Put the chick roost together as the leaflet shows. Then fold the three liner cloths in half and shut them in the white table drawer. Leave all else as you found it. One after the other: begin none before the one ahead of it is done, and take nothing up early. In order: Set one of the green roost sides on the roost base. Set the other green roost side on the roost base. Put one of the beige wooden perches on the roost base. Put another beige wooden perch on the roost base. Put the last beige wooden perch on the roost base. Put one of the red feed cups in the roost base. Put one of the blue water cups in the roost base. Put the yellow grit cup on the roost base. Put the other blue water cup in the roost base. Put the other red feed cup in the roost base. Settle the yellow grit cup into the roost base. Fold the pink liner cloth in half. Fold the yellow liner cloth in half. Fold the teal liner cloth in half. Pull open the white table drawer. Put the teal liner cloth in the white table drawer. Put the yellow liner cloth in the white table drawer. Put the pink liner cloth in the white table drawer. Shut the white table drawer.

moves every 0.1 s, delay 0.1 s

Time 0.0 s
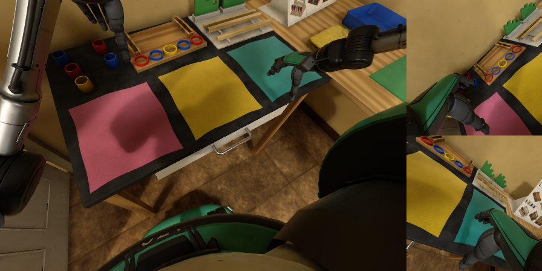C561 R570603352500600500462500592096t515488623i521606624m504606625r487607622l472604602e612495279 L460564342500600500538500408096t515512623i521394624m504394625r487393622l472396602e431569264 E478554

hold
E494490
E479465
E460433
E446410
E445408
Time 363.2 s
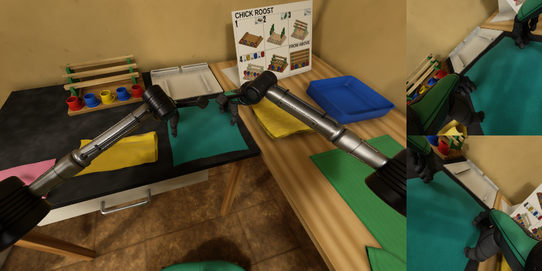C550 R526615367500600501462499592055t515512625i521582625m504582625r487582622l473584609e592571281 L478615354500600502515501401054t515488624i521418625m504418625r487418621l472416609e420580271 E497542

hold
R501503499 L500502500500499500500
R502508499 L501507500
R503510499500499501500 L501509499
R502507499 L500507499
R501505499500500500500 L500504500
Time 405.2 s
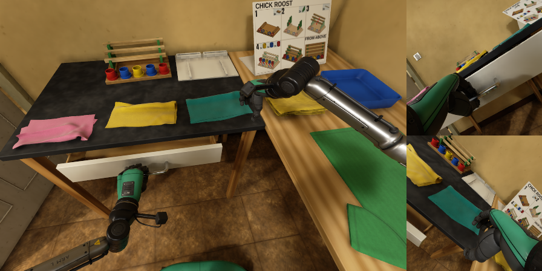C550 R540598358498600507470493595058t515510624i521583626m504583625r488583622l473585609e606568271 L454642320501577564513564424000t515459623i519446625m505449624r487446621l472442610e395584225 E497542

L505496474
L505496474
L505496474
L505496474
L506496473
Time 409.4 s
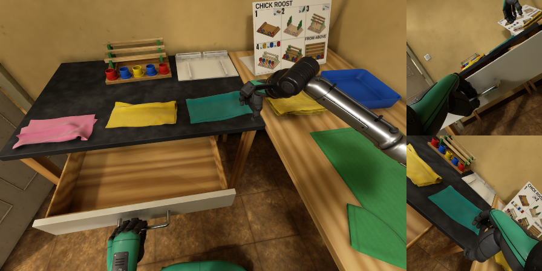C550 R540598358499600507470493595058t515510624i521583626m504583625r488583622l473585609e606568271 L461642279501577564513564424000t515459623i519446625m505450624r487447621l472442610e393579207 E497542

L503497493
L502497495
hold
hold
hold
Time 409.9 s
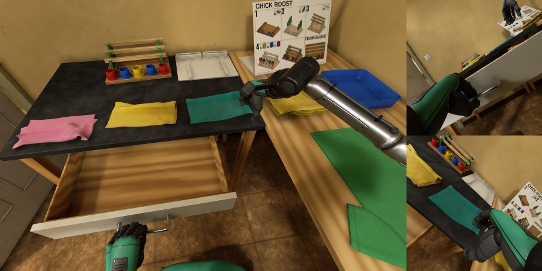C550 R540598358499600507470493595058t515510624i521583626m504583625r488583622l473585609e606568271 L461642276501577564513564424000t515459623i519446625m505450624r488447621l472442610e393579206 E497542

L500499500500500500500
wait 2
L501499499
Rt500504500i500496500m500496500r500496500l500496500 Lt502483493i501509497m500503499l501502499
Rt500510500i500491500m500490500r500491500l500490500 L501497499t500496499i500502500m500501500r500501500l500501500
Rt500512500i500488500m500488500r500488500l500488500 L502496498501499499500t500501500i500499500m500499500r500499500l500499500
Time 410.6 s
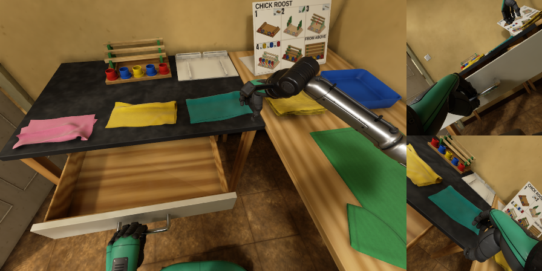C550 R540598358499600507470493595054t515512624i521581626m504581625r488581622l473583609e606568271 L461642277501577564512564424000t515459623i520446625m505450624r488447621l472442610e393579207 E497542

Rt500502500i500499500m500499500r500494500l500495500 Lt500501500m500498500r500498500l500499500
Rt501510498i500495499m500498499r500496500l500497500 Lt501500499i499498499m500498499r500497500l500498500
Rt500501500i500497500m500497500r500498500 Lt501500499i499498499m500498499r500497500l500497500
Rt500503500 Lt501505499i500493500m500492500r500492500l501493500
Rt500507499i500496499m500498499l500499500 Lt500513500i501486500m500486500r500491500l500490500
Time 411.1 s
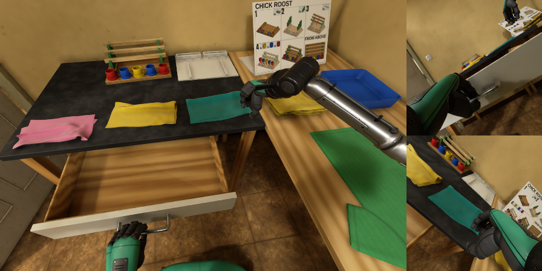C550 R540598358498600507470493595033t515523624i521571625m504571625r488571622l473573609e606568271 L462641276501576565513564425004t515464624i519443624m505445625r487443621l472439610e393580206 E497542

Rt500499500i500499500m500499500 Lt500516500i502486501m500487500r500491500l500490499
Rt500499500 Lt500509501i502493501m499490501r500492500
Rt500497501 Lt500502501m499496501
hold
Lt500499500
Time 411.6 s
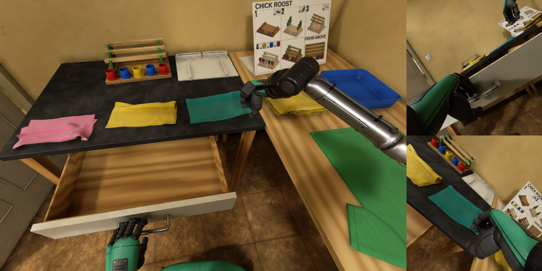C550 R540598358498600507470493595031t515524624i521570626m504570625r488570622l473573609e606568271 L462641276501576565513564425032t515477624i521430626m504430625r487430621l472428609e393579206 E497542

hold
L500501499
hold
L500499497
L500493493
L500485490501501500500
L499476493504501499500
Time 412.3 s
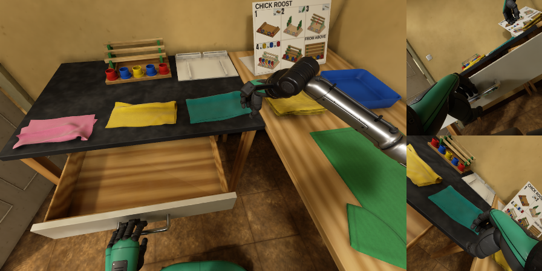C550 R540598358498600507470493595031t515524624i521570626m504570625r488570622l473573609e606568271 L462640275501576565513564425031t515476624i521430626m504430625r487430621l472428609e392579206 E497542

L498469499508502499500
L497464505511502499500
L496463510511502499500
L496465517510501499500
L497470519508501500500
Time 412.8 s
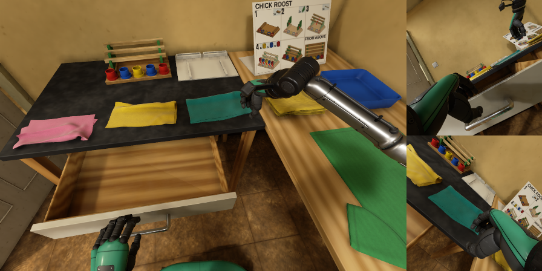C550 R540598358498600507470493595031t515524624i521570626m504570625r488570622l473573609e606568271 L461624275504567574512573433031t515476624i521430626m504430625r487430621l472428609e387572207 E497542

L498483513
L499494505
hold
hold
R499500500 L499494519498500501500
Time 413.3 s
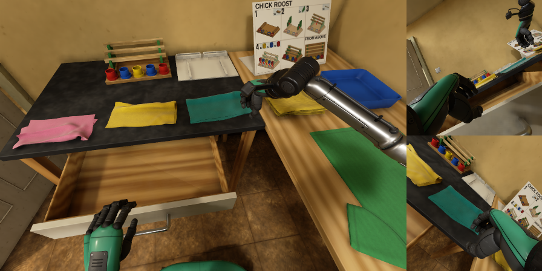C550 R540598358498600507470493595031t515524624i521570626m504570625r488570622l473573609e606568271 L460616281504562579512578438031t515476624i521430626m504430625r487430621l472428609e386570209 E497542

R498500500 L498488539495499502500
L499484551491499502500
L501484552489500502500e499503522
R500500505 L505485553487500502500e504510526
R501500511 L510486554486500502500e511519530
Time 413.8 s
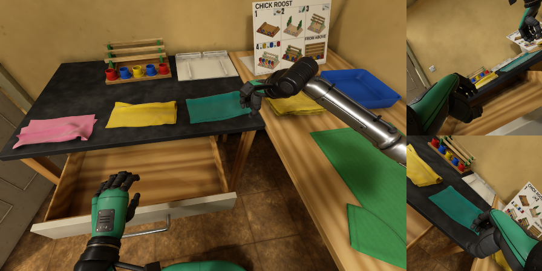C550 R540599358499600507470493595031t515524624i521570626m504570625r488570622l473573609e606568271 L459612299502570572510571430031t515476624i521430626m504430625r487430621l472428609e385571215 E497542

R502502519499499500500 L515488555484500501500
R502504524 L519489555483500501500
R502503527499499499500 L521489556483500502500
R502503527 L522489556483501502500e536519558
R502502527499499500500 L522491555484501501500e537510560
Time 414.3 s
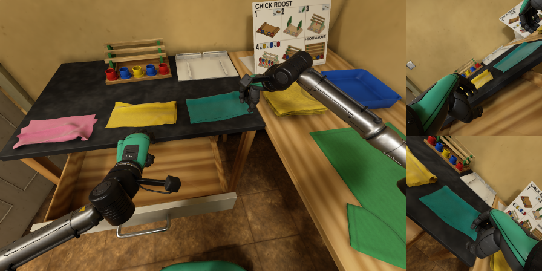C550 R540600368499600505469495595031t515524624i521570626m504570625r488570622l473573609e601568277 L466607326499587550509550414031t515476624i521430626m504430625r487430621l472428609e396584235 E497542

R502503526 L523493555486501501500e540503557
R503503526499499500500 L524496554487500501500e543499553
R503503527 L525497554487500500500e545492551
R503503527 L526499553487500500500
R502503526500500499500 L526499554488499500500
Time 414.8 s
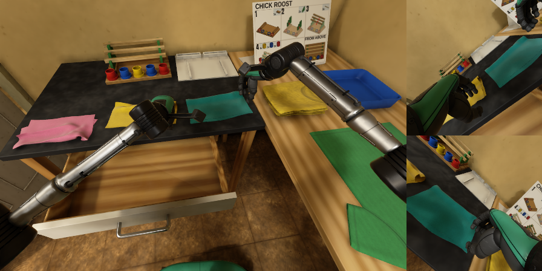C550 R542602382499600503467497595031t515524624i521570626m504570625r488570622l473573609e592566285 L478604354498597526508526404031t515476624i521430626m504430625r487430621l472428609e417585263 E497542

R501505525499499499500 L524501552489499500500
R499508524 L522504549490500500500
R497511522 L518509543493500499500
R496514519 L515513537495499499500
R496513515 L511514528497499499500
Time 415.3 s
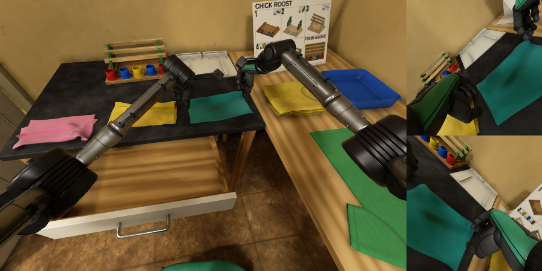C550 R542605394500600501466499594031t515524624i521570626m504570625r488570622l473573609e579562292 L489606378498600506509506401031t515476624i521430626m504430625r487430621l472428609e441573283 E497542

R496510511 L509510520498500499500e523477512
R498505506 L504506511
hold
hold
hold
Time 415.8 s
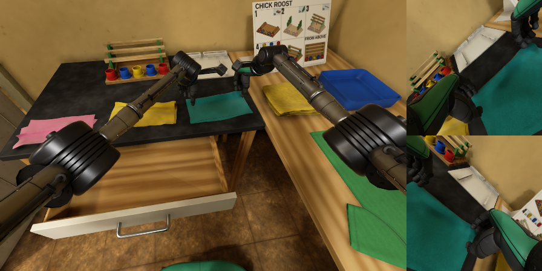C550 R540610399500600502467498594031t515524624i521570626m504570625r488570622l473573609e572560295 L493611388500600502509502400031t515476624i521430626m504430625r487430621l472428609e452564288 E497542

hold
B505500500
B513500500
B519500500
B519500500
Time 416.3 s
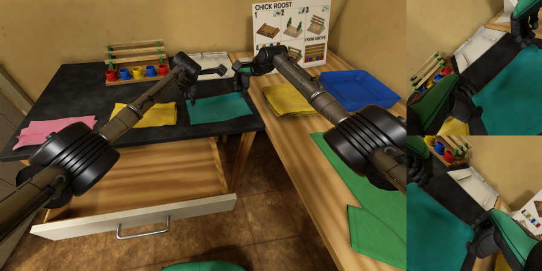C549 R540609400500600502467498594031t515524624i521570626m504570625r488570622l473573609e572560296 L493610388499600503509503400031t515476624i521430626m504430625r487430621l472428609e452564289 E497542

B515500500
hold
hold
hold
hold
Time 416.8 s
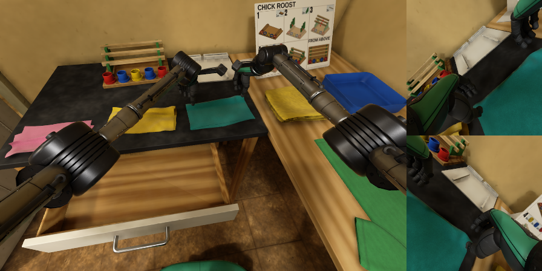C550 R540610399500600502467498594031t515524624i521570626m504570625r488570622l473573609e572560295 L493611387499600502509502400031t515476624i521430626m504430625r487430621l472428609e452564288 E497542

hold
hold
hold
hold
hold
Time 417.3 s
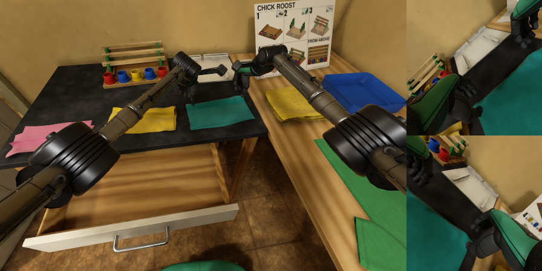C550 R540610399500600502467498594031t515524624i521570626m504570625r488570622l473573609e572560295 L493611387499600502509502400031t515476624i521430626m504430625r487430621l472428609e452564288 E497542

hold
hold
R499504500 L499503500
R498509499 L498508499
R497514499499500500500 L497512498499500500500
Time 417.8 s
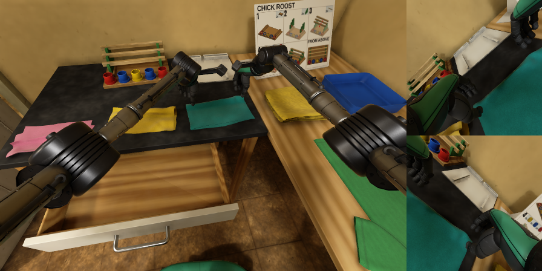C550 R540610399500600502467498594031t515524624i521570626m504570625r488570622l473573609e572560295 L492611388499600502509502400031t515476624i521430626m504430625r487430621l472428609e452564288 E497542

R497515500 L497513498
R498513500 L498511499
R499510500 L499509500
R500506500 L500506500
R501503500 L500504499
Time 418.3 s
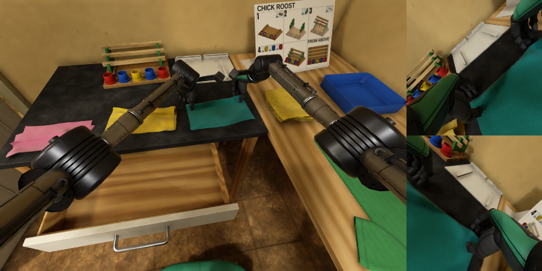C550 R539617399500600501467499594031t515524624i521570626m504570625r488570622l473573609e568561295 L491617387500600501509501400032t515477624i521430626m504430625r487430621l472428609e452566287 E497542

hold
L500503500
hold
L500502501
R500502500 Lt501501501
hold
Lt502501501
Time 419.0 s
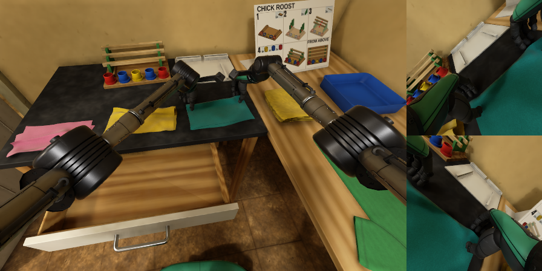C550 R539617400500600501467499594031t515524624i521570626m504570625r488570622l473573609e568561296 L492617387500600501509501400031t514476624i521430626m504430625r487430621l472428609e453566288 E497542

hold
Rt500501500i500498500m500499500r500499500l500499500 Lt502498500i500502500m500502500l500502500
R502502498t500505500i500494500m500495500r500495500l500495500 L500502497t501494500i500506500m500505500r500504500l500506500
R503502495501500501500m500495500 L500502494501499500500m500505500
R503502495t500505500i500495500m500495500r500495500l500495500 L500502494t501494500i500506500m500506500r500504500l500505500
R501502497501500500500t500504500m500496500r500496500l500496500 Lt501494498i500503499m500502499r500507500l500506500
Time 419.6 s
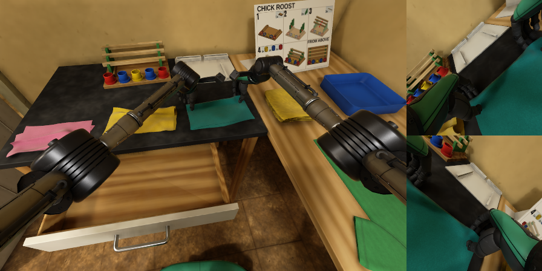C550 R540617398499600502467498594022t515528624i521564626m504565625r488566622l472568609e570562295 L492617386500600502510502400021t514471625i521435626m504435626r487433621l472433609e451567287 E497542

Rt501506499i500495499m500498499r500493500l500493500 Lt502485495i500508497m500505498r500508500l500506500
Rt502516495i499490497m500495498r500493500l500493500 Lt502480494i499510497m500506498r500507500l500505500
Rt502523492i499487496m500494498 Lt502485496
Rt501514495i499492498m500496499r500497500l500497500 Lt501494498i500505499m500503499
Rt500504499i500497499r500498500l500498500 Lt500499499i500504499m500502499r500502500l500502500
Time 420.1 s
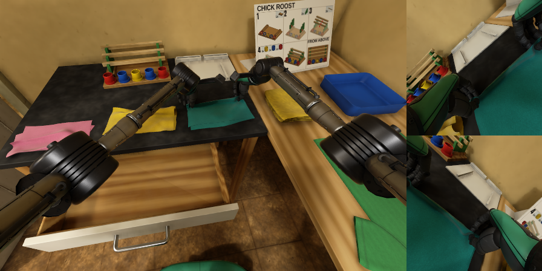C550 R540618398500600502467498594001t516542621i521556624m504559624r488557622l472560609e572563293 L492617385500600502510502401001t516456621i520442624m504440624r487442621l472440609e450568286 E497542

Rt500502500i500497499m500499500r500498500l500498500 Lt500501500i500503499m500502500
Rt500499501i500498500r500498500l500498500 Lt499503501i500501500m500500501
Rt499497501i500498500m500500501r500498500l500498500 Lt499504502
Ri500498500r500498500 Lr500501500l500501500
Rt499496502i500499500l500498500 Lt500504501i500499500
Rt499496502 Lt500504501i500499501r500501500l500501500
Rt499496501r500499500
Rt500496501m500499500r500498500 Lt500504501
Rl501499500
Rt500496501 Ll500501500
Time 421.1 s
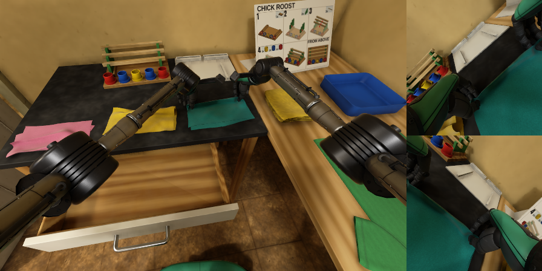C550 R540617398500600502467498594003t516539623i521556625m504558625r488552622l472555609e572563293 L492617385500600502510502401006t515462623i521441625m504440625r487445621l472443609e450568286 E497542

Lt500503501
R501501499t500501500i500498500m500499500 Lt500498500i500502499m500501500
R501501498502500501500t501510497i500493498m500496499 L500500498502500500500t501489497i500507498m500503499
R501500498503500501500t502520492i500488495m500494497 L500500497503500501500t502480492i499512496m501506498
R501500498t503524489i499485493m501492496 Lt503477489i499513495m501507497r500501500
Ri499485494m501492497r500499500l500499500 Lm501507497r500502500l500501500
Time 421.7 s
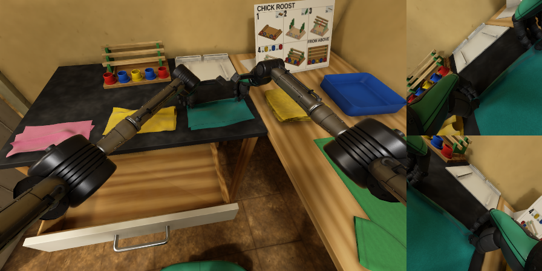C550 R540617397499600505467495594000t516541622i521555625m504557625r488552622l473554609e574565292 L492617385499600505510505401000t516458622i521444625m504442624r487445621l472444609e449570286 E497542

L500500500t503478489i500513494
hold
Rt502523489i498484493m500491496r500499500l500499500 Li499514494m500507497r500501500l500501500
Lt502478490
Rt502524489
Rl500499500
R500499500i498483493 L500498500
R500496499 L500495499m500508497
R500491497r500499500 L500491498
